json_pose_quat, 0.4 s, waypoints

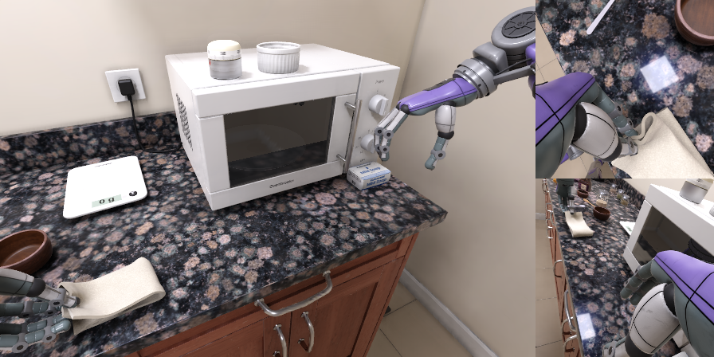R 446 -430 172, -15 23 -96, 64 77 9, 59, tips 15 9 124, 21 84 125, 4 84 126, -13 84 122. L 485 129 48, 10 -65 -75, 4 -75 66, 0, tips 16 -37 126, 23 -52 126, 4 -51 126, -13 -47 122. Camera 170 -37 410, 75 -35 -56, -42 -91 0
{"right": {"position": [0.446, -0.430, 0.172], "rotation": [0.109, -0.330, -0.934, -0.085], "gripper": 0.059, "thumb": [0.015, 0.009, 0.124], "index": [0.021, 0.084, 0.125], "middle": [0.004, 0.084, 0.126], "ring": [-0.013, 0.084, 0.122]}, "left": {"position": [0.485, 0.129, 0.048], "rotation": [0.351, 0.935, 0.036, 0.040], "gripper": 0.000, "thumb": [0.016, -0.037, 0.126], "index": [0.023, -0.052, 0.126], "middle": [0.004, -0.051, 0.126], "ring": [-0.013, -0.047, 0.122]}}

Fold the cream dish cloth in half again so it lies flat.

{"right": {"thumb": [0.015, 0.010, 0.124], "index": [0.021, 0.083, 0.125], "middle": [0.004, 0.083, 0.126]}, "left": {"position": [0.486, 0.133, 0.039], "rotation": [0.357, 0.933, 0.036, 0.041], "thumb": [0.016, -0.057, 0.119], "index": [0.020, -0.039, 0.121], "middle": [0.004, -0.046, 0.123], "ring": [-0.013, -0.048, 0.122]}}
